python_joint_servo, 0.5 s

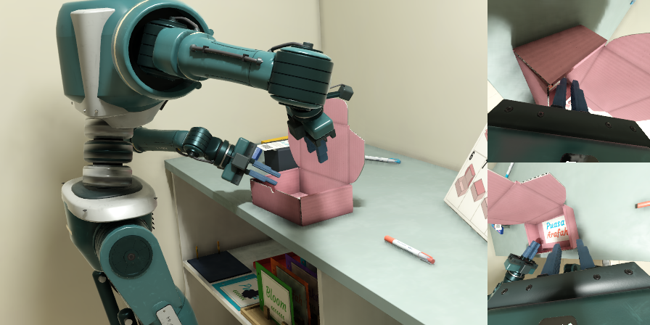R joints 70 71 -88 136 62 -51 70, 380 -169 982, 37 41 -83, 9 -91 -41, 30. L joints 2 37 -55 123 160 45 -21, 382 58 871, 76 -41 -50, 56 6 82, 10. Torso joints 463. Base. Camera -323 -1408 1338, 38 89 -25, 91 -41 -8
right.servo_j([1.226, 1.243, -1.537, 2.365, 1.076, -0.892, 1.214])
right.gripper.move(0.030)
left.servo_j([0.039, 0.649, -0.959, 2.145, 2.794, 0.781, -0.367])
left.gripper.move(0.010)
torso.move(0.463)
base.move(0.000, 0.000, 0.000)

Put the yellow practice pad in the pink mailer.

left.servo_j([-0.002, 0.712, -0.950, 2.265, 2.791, 0.835, -0.364])
